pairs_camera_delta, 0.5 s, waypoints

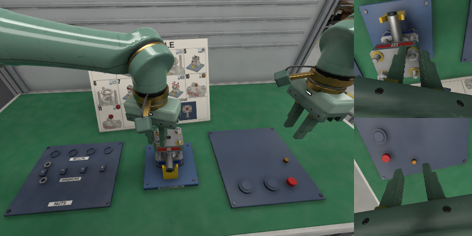R 294 26 406, 0 75 66, -8 -66 74, 30. L -51 55 413, 0 75 66, -96 -18 20, 21. Base. Camera 431, 0 -75 -67

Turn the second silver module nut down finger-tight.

R: position x=+0 y=+0 z=+0 rotation rx=+0.0 ry=-0.1 rz=+0.0 | L: position x=+1 y=-1 z=+0 grip=-11 | base forward=+0 left=+0 turn_left=+0.0
